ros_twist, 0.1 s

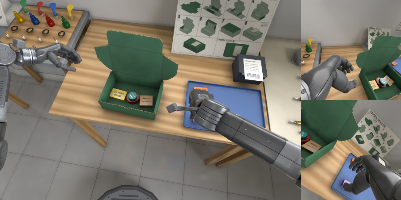R 507 -289 899, 0 0 -100, 100 -9 0, 47, tips 15 16 125, 21 78 125, 4 78 125, -13 78 121, -27 80 109. L 650 167 969, -14 -71 -69, -98 20 0, 30, tips 15 -24 124, 21 -69 125, 4 -69 125, -12 -70 122, -27 -71 109. Base. Camera 213 -151 1528, 46 3 -89, 4 -100 -1

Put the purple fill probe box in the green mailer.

right_twist: {linear: {x: -0.017, y: -0.116, z: -0.120}, angular: {x: -0.01, y: 0.01, z: 0.04}}
right_gripper: {position: 0.047}
right_thumb: {thumb_x: 0.000, thumb_y: 0.000, thumb_z: 0.000}
right_index: {index_x: 0.000, index_y: 0.000, index_z: 0.000}
right_middle: {middle_x: 0.000, middle_y: 0.000, middle_z: 0.000}
right_ring: {ring_x: 0.000, ring_y: 0.000, ring_z: 0.000}
right_little: {little_x: 0.000, little_y: 0.000, little_z: 0.000}
left_twist: {linear: {x: 0.000, y: 0.000, z: 0.000}, angular: {x: 0.00, y: 0.00, z: 0.00}}
left_gripper: {position: 0.030}
left_thumb: {thumb_x: 0.000, thumb_y: 0.000, thumb_z: 0.000}
left_index: {index_x: 0.000, index_y: 0.000, index_z: 0.000}
left_middle: {middle_x: 0.000, middle_y: 0.000, middle_z: 0.000}
left_ring: {ring_x: 0.000, ring_y: 0.000, ring_z: 0.000}
left_little: {little_x: 0.000, little_y: 0.000, little_z: 0.000}
cmd_vel: {linear: {x: 0.000, y: 0.000}, angular: {z: 0.00}}
